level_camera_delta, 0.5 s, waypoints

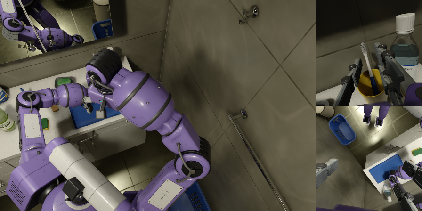R -98 732 360, 0 100 0, -93 0 38, 128. L -299 1222 922, -13 21 97, 99 -1 14, 36. Camera 1368, 6 88 47, 100 -7 0

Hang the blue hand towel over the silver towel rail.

R500500499500500500500 L480474413488477479500
